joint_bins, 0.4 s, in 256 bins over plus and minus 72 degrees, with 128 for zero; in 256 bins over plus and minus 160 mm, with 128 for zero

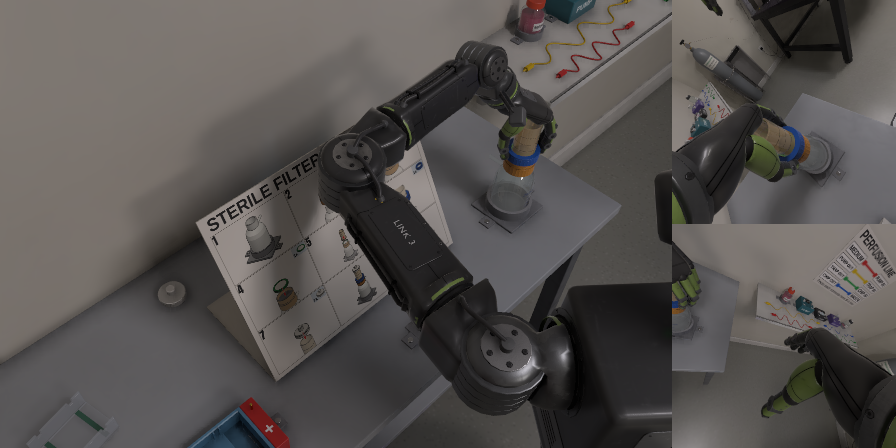R joints 104 52 -67 95 -97 91 -152, 519 -246 1112, 0 1 -100, 97 25 0, 96, tips 15 -12 123, 21 106 124, 4 106 125, -13 107 122, -28 104 102. L joints 98 32 -91 82 113 -61 -30, 533 55 954, 1 0 -100, -24 97 0, 53, tips 16 -17 124, 20 -85 125, 4 -84 125, -13 -78 121, -28 -79 110. Torso joints 330. Base. Camera -332 417 1792, 64 -2 -76, -4 -100 0

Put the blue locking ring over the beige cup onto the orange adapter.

128 128 128 128 128 128 128 255 128 128 128 128 128 128 128 128 128 128 128 128 128 128 128 123 99 138 73 146 72 41 101 128 128 128 128 128 128 128 128 128 128 128 128 128 128 128 128 128 128 128
